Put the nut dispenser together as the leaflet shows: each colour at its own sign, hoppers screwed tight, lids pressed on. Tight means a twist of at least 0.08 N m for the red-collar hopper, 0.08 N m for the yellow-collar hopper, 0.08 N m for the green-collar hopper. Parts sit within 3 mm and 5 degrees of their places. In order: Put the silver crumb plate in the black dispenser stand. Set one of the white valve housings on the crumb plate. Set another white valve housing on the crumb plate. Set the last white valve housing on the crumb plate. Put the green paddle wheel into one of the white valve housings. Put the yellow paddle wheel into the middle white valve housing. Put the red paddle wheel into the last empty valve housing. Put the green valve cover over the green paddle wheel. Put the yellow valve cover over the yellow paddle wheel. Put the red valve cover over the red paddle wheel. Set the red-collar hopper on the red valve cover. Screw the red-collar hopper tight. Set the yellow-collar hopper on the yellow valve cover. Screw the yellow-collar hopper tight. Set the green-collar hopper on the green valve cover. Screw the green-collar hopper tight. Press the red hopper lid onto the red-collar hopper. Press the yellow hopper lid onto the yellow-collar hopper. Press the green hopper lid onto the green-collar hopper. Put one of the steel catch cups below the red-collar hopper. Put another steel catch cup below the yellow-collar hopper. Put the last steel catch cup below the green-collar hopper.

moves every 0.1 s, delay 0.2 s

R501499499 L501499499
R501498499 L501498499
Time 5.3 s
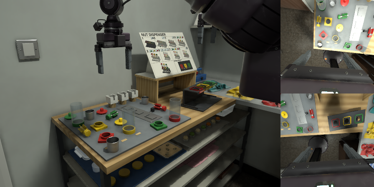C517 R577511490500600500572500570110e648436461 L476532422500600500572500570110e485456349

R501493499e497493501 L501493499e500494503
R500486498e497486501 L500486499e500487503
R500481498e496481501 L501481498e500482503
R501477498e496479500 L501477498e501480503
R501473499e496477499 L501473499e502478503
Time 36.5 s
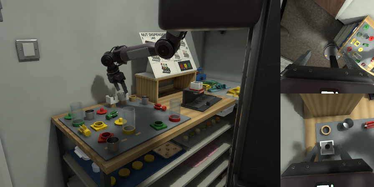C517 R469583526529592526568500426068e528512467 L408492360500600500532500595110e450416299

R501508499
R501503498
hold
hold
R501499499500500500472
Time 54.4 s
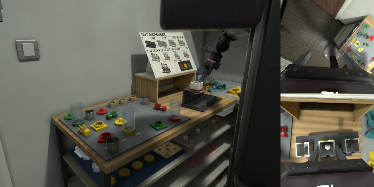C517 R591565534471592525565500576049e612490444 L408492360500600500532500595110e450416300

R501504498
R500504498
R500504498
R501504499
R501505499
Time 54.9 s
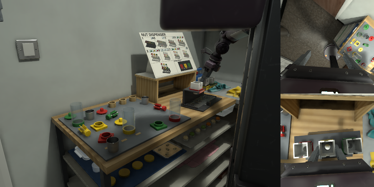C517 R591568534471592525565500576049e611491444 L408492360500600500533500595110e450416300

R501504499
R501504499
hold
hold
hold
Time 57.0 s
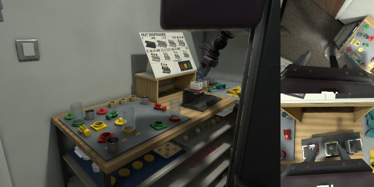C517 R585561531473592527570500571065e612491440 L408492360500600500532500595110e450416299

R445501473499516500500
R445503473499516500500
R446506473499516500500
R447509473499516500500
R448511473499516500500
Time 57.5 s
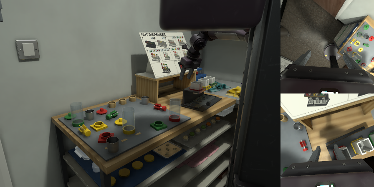C517 R556561516483593532588500547046e607501430 L408492360500600500532500595110e450416300

R448512473499515500500
R447513473499515500500
R446513473498516500500
R447512473498516500500
R448512472499515500500
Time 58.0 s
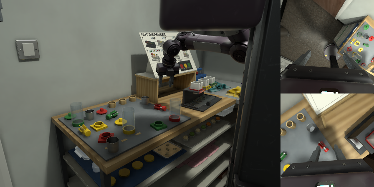C517 R526568501493594534598500519046e595513430 L408492360500600500532500595110e450416300

R448513473499516500500
R449513474499516500500
R448512473499515501500
R447511473499515501500
R447510473499516501500
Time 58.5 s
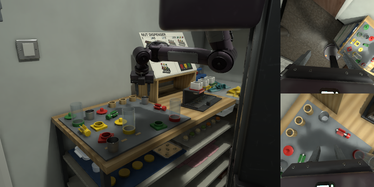C517 R497575486504595532599500488046e577522436 L408492360500600500532500595110e450416299

R448510473499516501500
R448512472499515501500
R454513475499513501500
R463512480499511501500
R473511486499508501500
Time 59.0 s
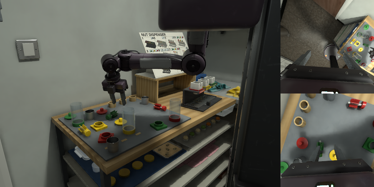C517 R468582471513595528591500459046e552526443 L408492360500600500532500595110e450416299

R483509492499505501500
R492506496499503501500
R498502498
hold
hold
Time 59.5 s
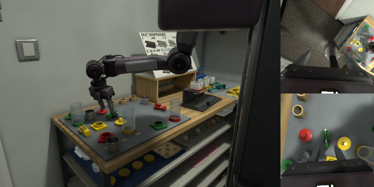C517 R457587466516595525586499448046e537525444 L408492360500600500532500595110e450416299

hold
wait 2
R502500501
hold
hold
R501501500
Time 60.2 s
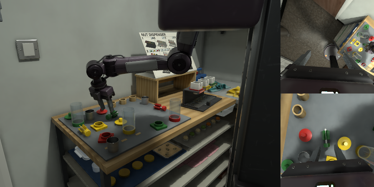C517 R457588466515596525586500448046e538525444 L408492360500600500532500595110e450416299

R500509502
R500518504
R500522503
R500520501
R501515500
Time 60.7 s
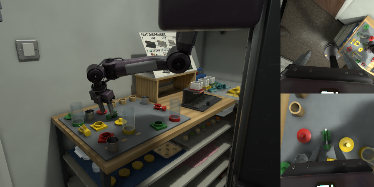C517 R457593467516596525586500448046e537524446 L408492360500600500532500595110e450416299

R501509500
R501504499
hold
hold
R501499500500500501470
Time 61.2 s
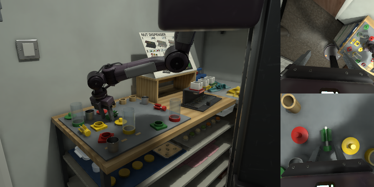C517 R457599467515596525586500448046e535524447 L408492360500600500532500595110e450416299

hold
hold
hold
hold
hold
hold
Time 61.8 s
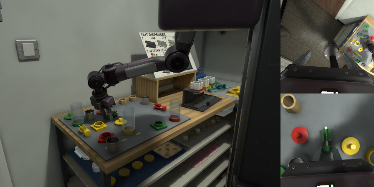C517 R457599467515596525586500448027e536524447 L408492360500600500532500595110e450416299

hold
R504488501500499500500
R511477504500497500500
R527475511500494500500
R542479517500490499500
R552481523500488499500e543501497
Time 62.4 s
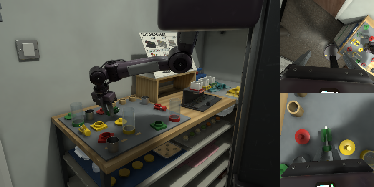C517 R460593469513596526587501451027e539525446 L408492360500600500533500595110e450416299

R556482526501487500500e545498493
R556484526500487500500e544497489
R555484525500486499500
R554483524500486499500
R554483524500487499500
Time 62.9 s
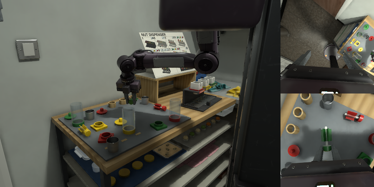C517 R488583482507596528596501473027e564525443 L408492360500600500532500595110e450416299

R555483525501487499500
R556483526501486499500
R556483527500486500500e507498481
R555484527500487500500e503499492
R555483527500487499500e514493506
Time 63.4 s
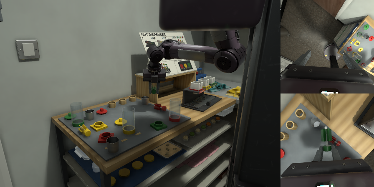C517 R517574497499596530600500500027e581521430 L408492360500600500532500595110e450416299

R555483526500487499500e538476520
R556483524500487500500e556458525
R556483523500487500500e556449519
R556483524500486500500e539458510
R555485525500486500500e522473505
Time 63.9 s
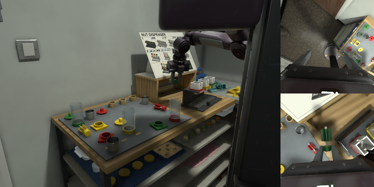C517 R547565512493596528597500526027e597510434 L408492360500600500533500595110e450416299

R554491524501487500500e513482504
R554495525501486500500
R555497525500486500500
R556497524500486500500
R557497525501486500500e503484523
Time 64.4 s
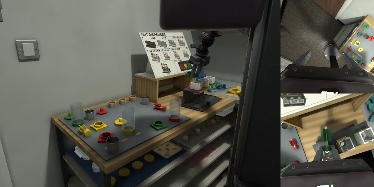C517 R577560527485596525586500551027e610494438 L408492360500600500532500595110e450416300

R555497525501486499500e500483530
R549499521501488499500
R541501517501490499500
R531505511500493499500
R521508507500495499500
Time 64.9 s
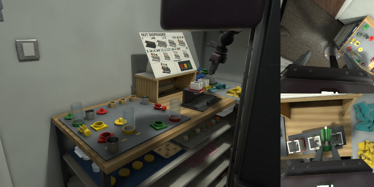C517 R606559541478595521571500571027e612484452 L408492361500600500533500595110e450416300

R513506503
R507503501500499500500
R504501500500499500500
hold
hold
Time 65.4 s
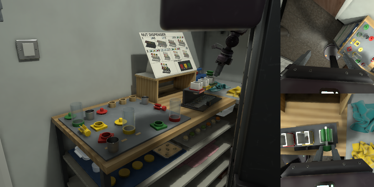C517 R614562544477596519566500576027e609479462 L408492360500600500532500595110e450416299

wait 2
R500499498
R500499497
R500499497
R500499498
hold
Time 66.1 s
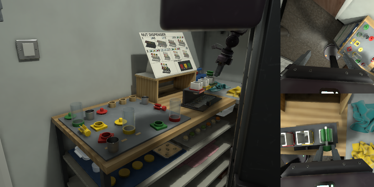C517 R614562544478596519565500576027e609479462 L408492360500600500532500595110e450416299

hold
R500500499
R500502498
R500504498
R500505498
R500504499
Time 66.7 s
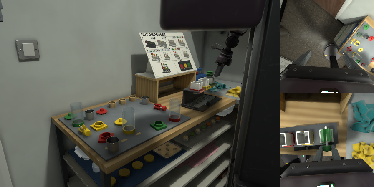C517 R614563544478596519565500576027e609479462 L408492360500600500532500595110e450416299

R500503499
R500503499
R500504499
R500504499
R501504499
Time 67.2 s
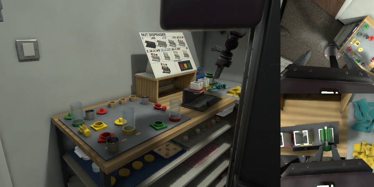C517 R613566544478596519565500576027e608480463 L408492360500600500532500595110e450416299

R501504499
R501504499
R501504498
R501504498
R501504498
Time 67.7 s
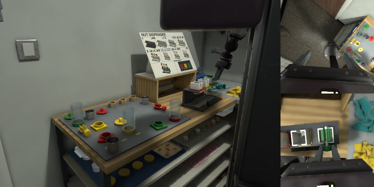C517 R614569544478596519565500576027e607481464 L408492360500600500532500595110e450416299

R501504498
R501504498
R500504499
R500504499
R500504498
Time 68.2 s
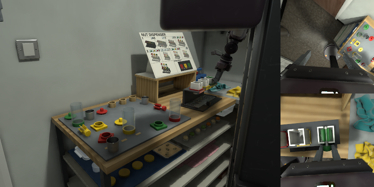C517 R614572544478596519565500576027e606482465 L408492360500600500532500595110e450416299

hold
hold
R501499499
hold
hold
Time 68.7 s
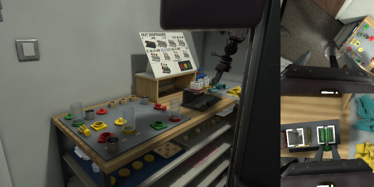C517 R614573544477595520565500576027e605483465 L408492360500600500532500595110e450416299

hold
R500499499500500500514
hold
hold
hold
hold
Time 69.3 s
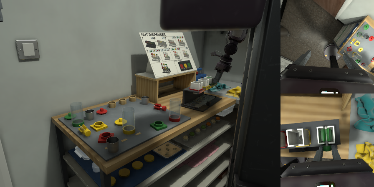C517 R614573544478596519565500576035e605482466 L408492360500600500532500595110e450416299

R501499498
R501495498
R500481498
R496471495
R486473488
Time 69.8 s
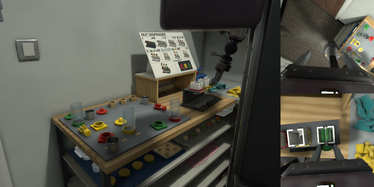C517 R614571544478596519565500576041e605482465 L408492360500600500532500595110e450416299

R473479480500501500505
R460487473
R452494468500501501500
R448498466500501501500
R447500464500501501500
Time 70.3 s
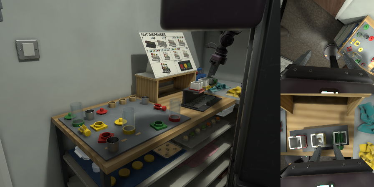C517 R600560535479596519566500575041e613484450 L408492360500600500532500595110e450416299

R448500463500501501500
R448499463500501501500
R449501463500501500500
R449503464500501500500
R450506467500501501500
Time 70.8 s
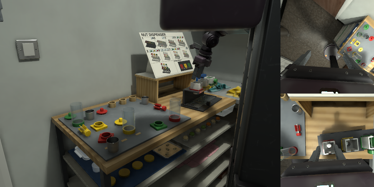C517 R571560515479596521568500573046e612493433 L408492360500600500532500595110e450416300

R450508468500501501500
R451508469e487517494
R452507469499501500500e487518496
R451507466499502500500
R450507465
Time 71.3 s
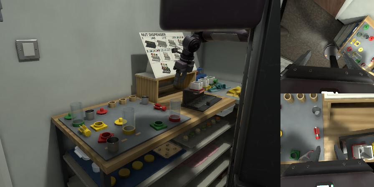C517 R544564497479596521570499571046e607501426 L408492360500600500532500595110e450416300

R450508465500501501500
R449509465500501501500
R449508466
R449507467500501500500
R449507466
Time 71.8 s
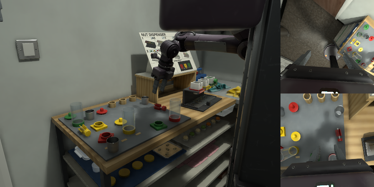C517 R515569477480596521572500569046e598510424 L408492360500600500532500595110e450416300

R449507466500501501500
R451508467500501501500
R452510468500501501500
R451511467500501501500
R450511466500501500500
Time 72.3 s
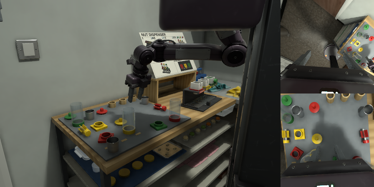C517 R487573459480596522574500567046e587517437 L408492360500600500532500595110e450416299

R450510466500501500500
R450510465499501501500
R451510465499501501500
R454510466
R461511472500501501500
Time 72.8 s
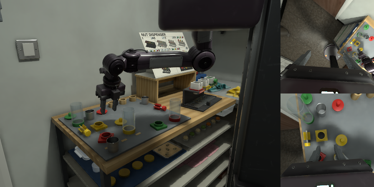C517 R460580440481596523576499565046e560523449 L408492360500600500532500595110e450416299

R470513479
R480512486
R489508492
R497503496
hold
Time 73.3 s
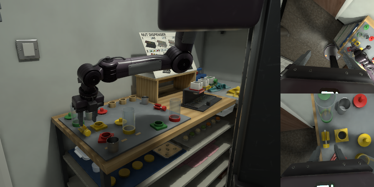C517 R442586428481595524577499564046e538524447 L408492360500600500532500595110e450416299

hold
R501500501
R500503501
R501512501
R502520501e493497504
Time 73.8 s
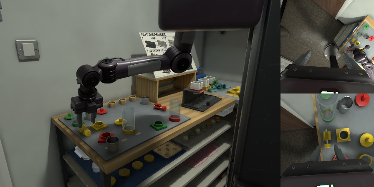C517 R442587427481595523577500564046e536524447 L408492360500600500532500595110e450416299

R502522501e492497504
R502520500e492498501
R502515499e494499499
R501509499e495500499
R501504499e497500499
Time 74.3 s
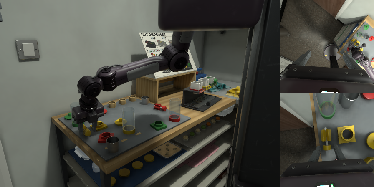C517 R442598428481595523577499564046e534523448 L408492360500600500533500595110e450416299

Re498500499
hold
R501499501499501500470
hold
R502499500500500500500
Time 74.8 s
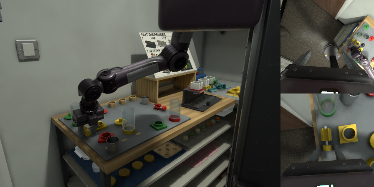C517 R442599428481595523577500564046e533523448 L408492360500600500532500595110e450416299

hold
R501500500
hold
hold
hold
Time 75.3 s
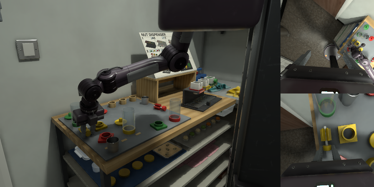C517 R442599428481596523577500564027e533523448 L408492360500600500532500595110e450416299

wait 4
R501500501
hold
R502500501
hold
hold
R505488502
R510476505
R522471511500499500500
R535470518
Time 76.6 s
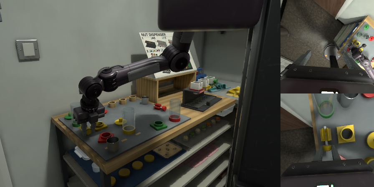C517 R443596428481596523577500564026e535523448 L408492360500600500532500595110e450416299

R542469524500499500500
R546469527500499500500
R548471529500499500500
R549475530501499500500
R552482531501499499500
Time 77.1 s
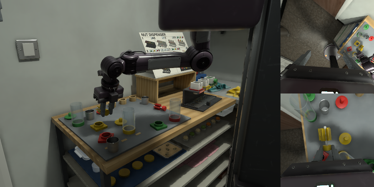C517 R463579440480596521575501566026e558524450 L408492360500600500532500595110e450416299

R554488531501499499500
R554492532500498500500e545484473
R553492532
R553492533500499499500
R552492533501499499500e513493455
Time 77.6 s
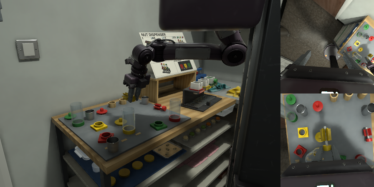C517 R491571458479595521573501568026e587516439 L408492360500600500532500595110e450416299

R552492531501499500500e508493469
R553493531500499500500e509492483
R554494531500499499500
R554494531500499499500
R553494531500498500500
